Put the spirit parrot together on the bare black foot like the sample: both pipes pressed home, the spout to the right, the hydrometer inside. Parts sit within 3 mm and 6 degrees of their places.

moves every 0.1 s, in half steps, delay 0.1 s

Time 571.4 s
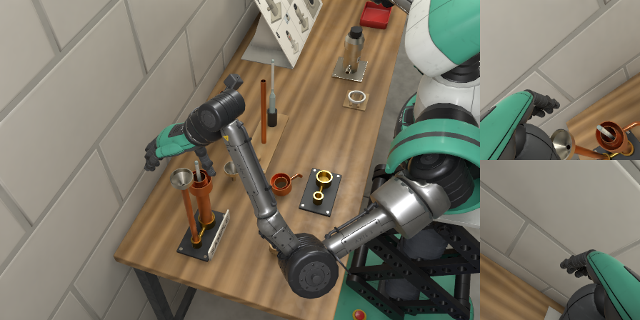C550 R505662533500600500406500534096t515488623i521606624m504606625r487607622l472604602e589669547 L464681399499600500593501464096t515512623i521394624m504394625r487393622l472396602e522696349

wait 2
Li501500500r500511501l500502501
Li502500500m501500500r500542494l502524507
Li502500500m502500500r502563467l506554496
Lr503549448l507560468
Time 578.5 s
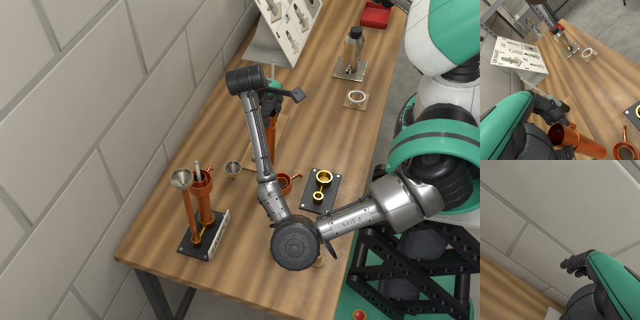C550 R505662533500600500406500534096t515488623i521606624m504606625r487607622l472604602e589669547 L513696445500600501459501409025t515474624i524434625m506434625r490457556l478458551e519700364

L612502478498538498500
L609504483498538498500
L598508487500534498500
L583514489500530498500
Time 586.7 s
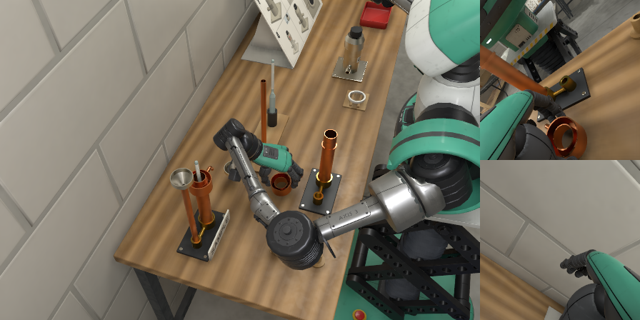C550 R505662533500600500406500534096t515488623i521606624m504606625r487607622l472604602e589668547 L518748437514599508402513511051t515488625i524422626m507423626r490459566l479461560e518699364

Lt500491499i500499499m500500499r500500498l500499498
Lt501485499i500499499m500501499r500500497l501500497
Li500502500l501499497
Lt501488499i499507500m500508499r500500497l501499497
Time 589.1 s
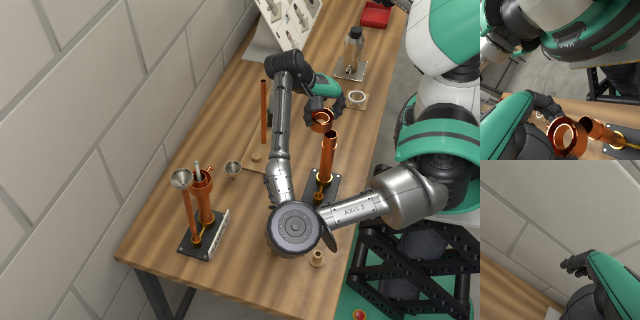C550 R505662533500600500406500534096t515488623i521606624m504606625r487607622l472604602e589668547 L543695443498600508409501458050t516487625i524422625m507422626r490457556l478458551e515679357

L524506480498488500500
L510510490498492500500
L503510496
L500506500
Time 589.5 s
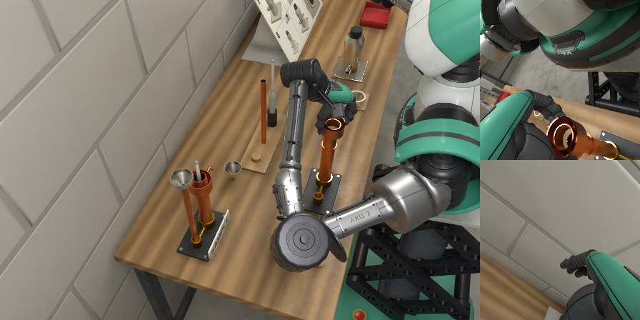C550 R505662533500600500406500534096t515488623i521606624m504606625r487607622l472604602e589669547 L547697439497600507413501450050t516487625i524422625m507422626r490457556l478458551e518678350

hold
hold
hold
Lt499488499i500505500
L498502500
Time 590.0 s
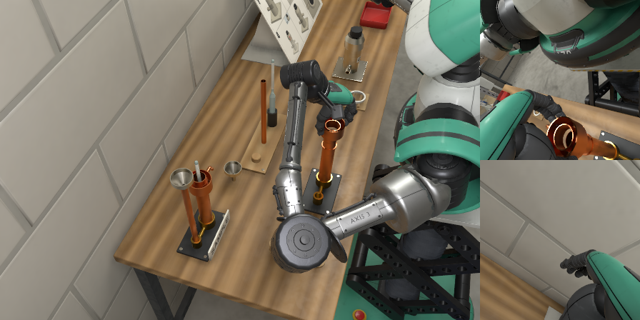C550 R505662533500600500406500534096t515488623i521606624m504606625r487607622l472604602e589669547 L547697439497600506413501450050t516487625i524422625m507422626r490457556l478458551e518679350

L498504502500500498500
L498504502498500498500
L498506502498500498500
L500508500
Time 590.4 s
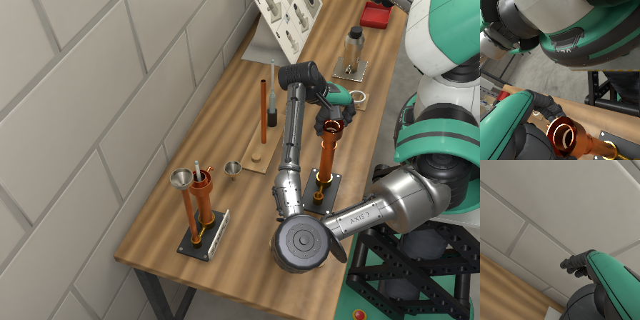C550 R505662533500600500406500534096t515488623i521606624m504606625r487607622l472604602e589669547 L547698440498600506413502450050t515487625i524422626m507422626r490457556l478458551e518679350

L500510500t501487498
L500510500
L500510500
L500510500
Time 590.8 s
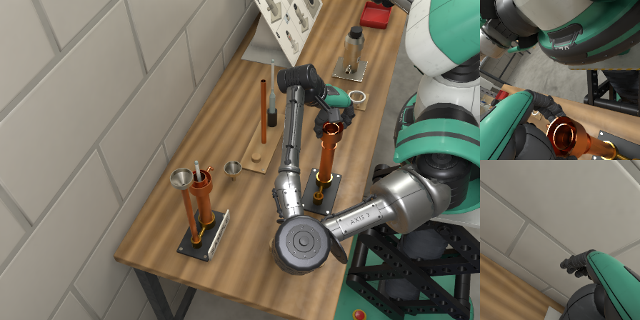C550 R505662533500600500406500534096t515488623i521606624m504606625r487607622l472604602e589669547 L547700440499600506413502450050t515487624i524421626m507422626r490457556l478458551e518680350

L500512500
L502512500
L502512500
L500510500
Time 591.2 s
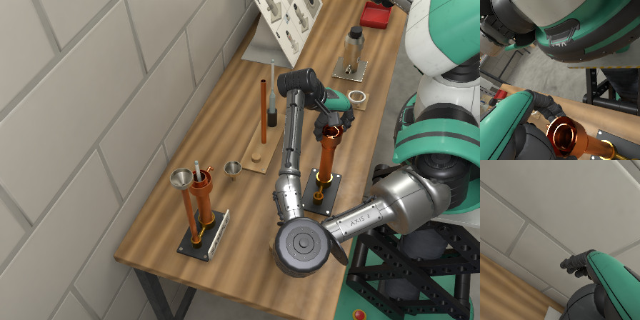C550 R505662533500600500406500534096t515488623i521606624m504606625r487607622l472604602e589669547 L547703440499600506413502450050t515487624i524421626m507422626r490457556l478458551e519681350

L500510500
L500510500
L500510498
L500510498
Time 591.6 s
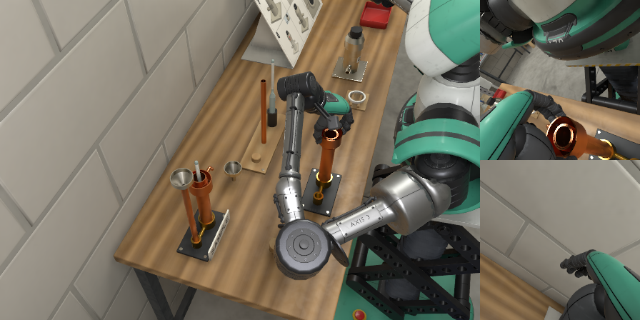C550 R505662533500600500406500534096t515488623i521606624m504606625r487607622l472604602e589669547 L547706440499600506413502450050t515487624i524421626m507422626r490457556l478458551e519682349

L500510500
L500510500
L500508500
L500506498
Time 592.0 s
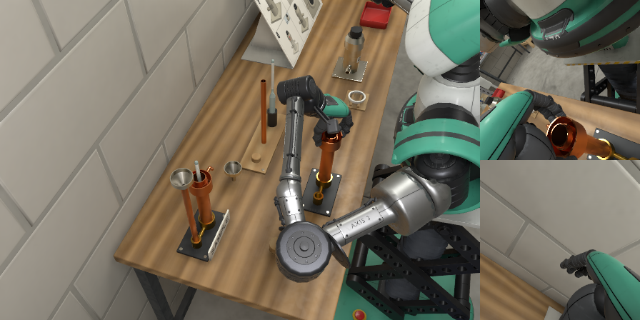C550 R505662533500600500406500534096t515488623i521606624m504606625r487607622l472604602e589669547 L547708440499600506413502450050t515487624i524421626m507422626r490457556l478458551e519683349

L500506500t502488499i499506499m499508497
L500506500
hold
L500498500
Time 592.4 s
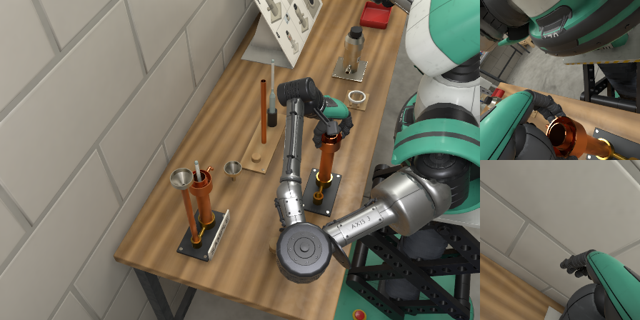C550 R505662533500600500406500534096t515488623i521606624m504606625r487607622l472604602e589668547 L547709440499600506413502450050t516487624i524422625m506423625r490457556l478458551e519684348

hold
hold
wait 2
Lt499488499m501507499
L500500498t499489499i499505500m501506499
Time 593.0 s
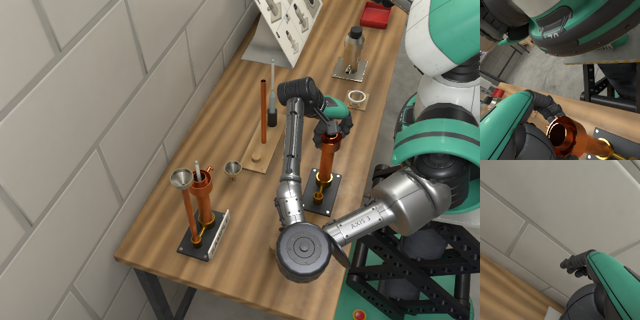C550 R505662533500600500406500534096t515488623i521606624m504606625r487607622l472604602e589669547 L547709440499600506413502450050t516487624i524422625m506423625r490457556l478458551e519684348

Lt500495500i500502500m500503500
L498498498t501500500i500500499m499500500
L498494498t501501500i500499500m499499500
L500488500t501502500i500498500m500499499
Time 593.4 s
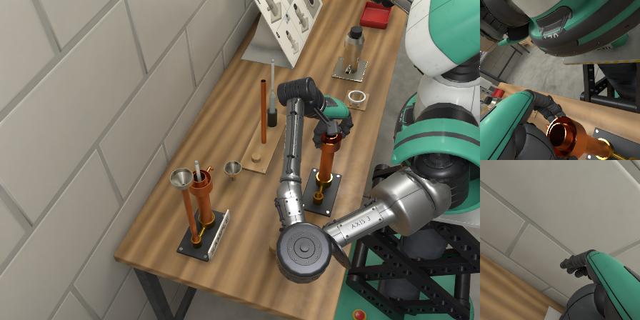C550 R505662533500600500406500534096t515488623i521606624m504606625r487607622l472604602e589669547 L547709440499600506413502450052t516488624i524421625m506422625r490457556l478458551e520684348

L500480500t500503500i500498500m500499499
L500472500t500504500i500497500m500497500
L493464507t499508500i500491500m500490500r500500503l501502502
L485458516t499500500i500501500m501497501r500502509l501503507
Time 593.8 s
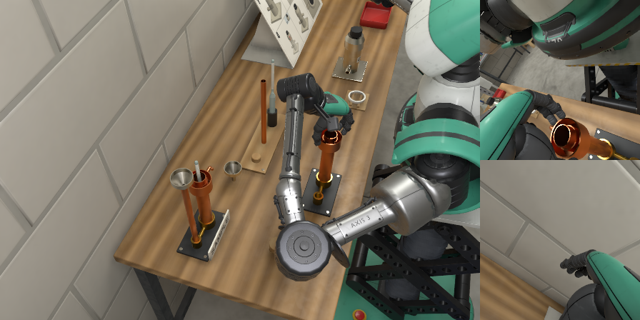C550 R505662533500600500406500534096t515488623i521606624m504606625r487607622l472604602e589669547 L546705440499600506413502450057t516491624i524418625m506419625r490457556l478458551e519683349

L470462531498502498500t499490500i500510500m501509500r500502509l501502508
L457468545t499487500i500512500m500512500
L445470557498504498500t500488500i500511500m500512500l500500502
L435468565498504498500t500491500i500505500m500505500e480478576
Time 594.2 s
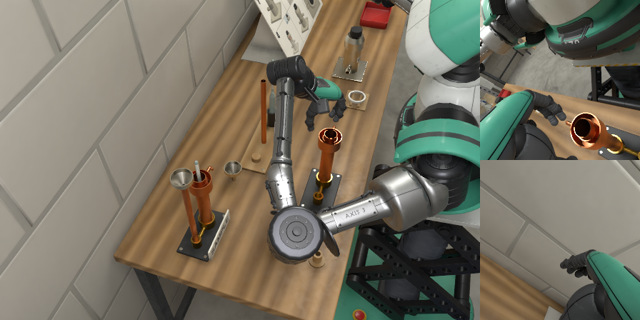C550 R505662533500600500406500534096t515488623i521606624m504606625r487607622l472604602e589669547 L541697445500600505413503451047t515485625i524423625m507423625r490459565l479461559e516680357

L430470571498506498500t500497500i500504500m500504500e483474582
L430470572498506498500t500497500e488474585
L429472574t500498499i500503499m500503499e494474590
L427470574498504500500t500499500i500501500m500501500e501468594
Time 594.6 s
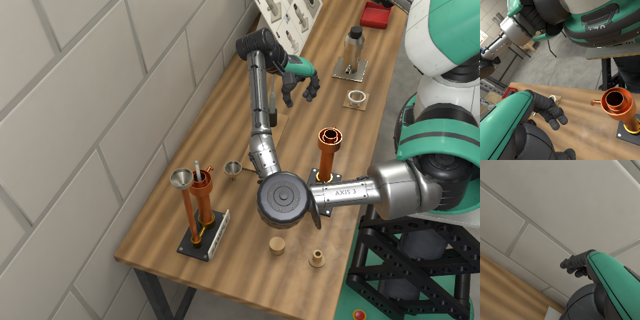C550 R505662533500600500406500534096t515488623i521606624m504606625r487607622l472604602e589669547 L527691459503600504411504455034t515478625i524430625m506429625r490459566l479461560e512676374

L432476569498506500500t500499500e507466593
L438482562e513468586
L450494550500504500500e516470568
L465500536e513470549
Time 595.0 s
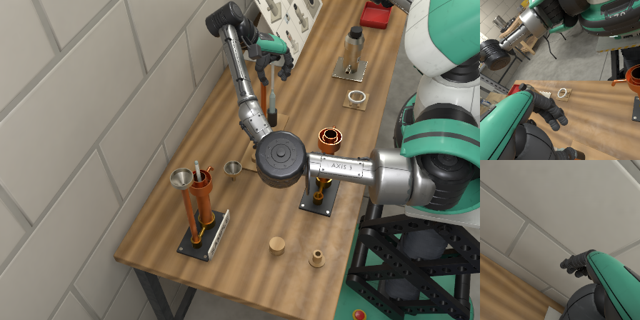C550 R505662533500600500406500534096t515488623i521606624m504606625r487607622l472604602e589669547 L513686473505600502410505458031t515476624i524431625m506430625r490459566l479461560e513670393

L480504523e509478528
L490506510500500502500e504490513
hold
L498504500
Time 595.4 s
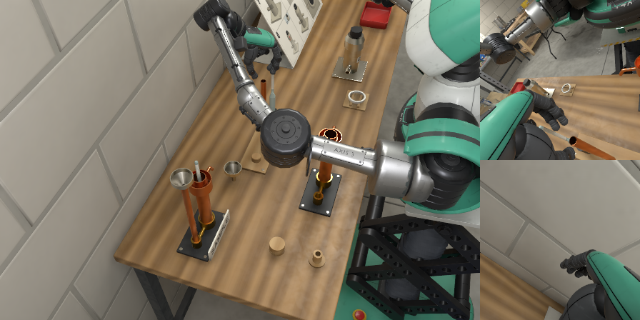C550 R505662533500600500406500534096t515488623i521606624m504606625r487607622l472604602e589668547 L508687478505600502409505459031t515476624i524431625m506430625r490459566l479461560e515665400

hold
hold
L502504498
L502510498
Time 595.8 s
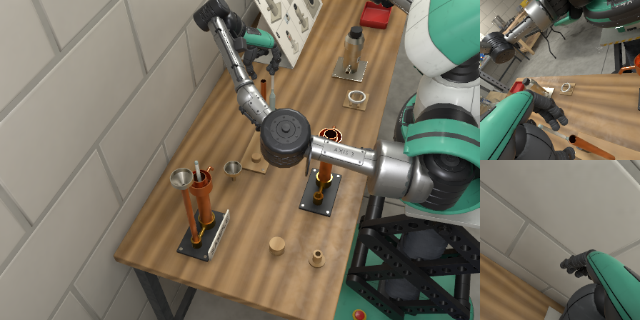C550 R505662533500600500406500534096t515488623i521606624m504606625r487607622l472604602e589669547 L508687478505600502409505459031t515476624i524431625m506430625r490459566l479461560e515665400

L504524499502502500500
L504536499t500497500i500503500m500503500
L504544499i500501500m500501500
L502544500t500493499i499504499m500503499r500500499l500500499
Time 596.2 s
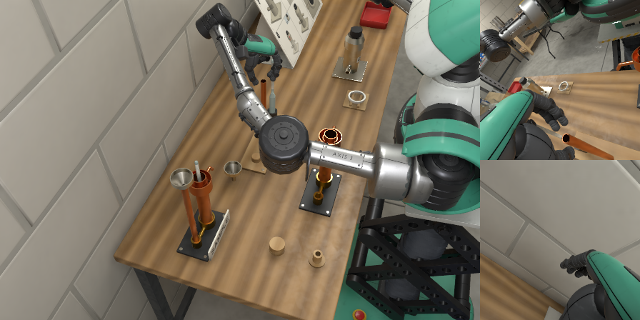C550 R505662533500600500406500534096t515488623i521606624m504606625r487607622l472604602e589669547 L508693478504600502409505460028t515475624i524432625m506432625r490459566l479461560e514668398

L500534500t500496500i500505500m500505500r500500501l501500500
L500520500t500496500r500500501l500500501
L500510500t500497500i500504500m500504500l500500501
Lt500497500i500505500m500505500
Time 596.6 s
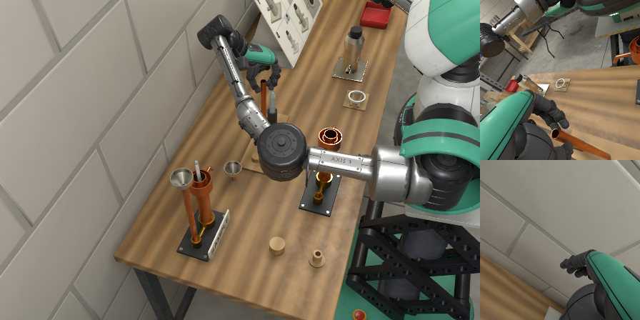C550 R505662533500600500406500534096t515488623i521606624m504606625r487607622l472604602e589669547 L508699478505600502409505460017t515469624i524437625m506437625r490460566l479461560e514672397

Lt500497500i500505500m500505500
Lt499497500i500505500m500505500
Lt499496500i500505500m500505500
Lt500501500m500501500
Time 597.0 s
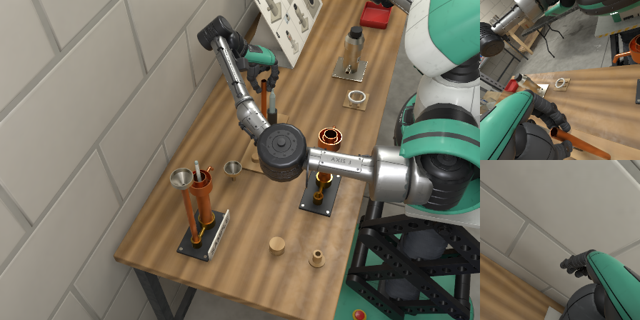C550 R505662533500600500406500534096t515488623i521606624m504606625r487607622l472604602e589669547 L508700478505600502409505459010t515467624i524442626m506442625r490460566l479461560e514673397

Lt501495499i499502499m500502499r500500499l500500499
Lt501489496i499503498m500503497r500500497l500500497
Lt501485495i499504498m499505497l501500497
Lt501487496i499505498r500500497l501499497
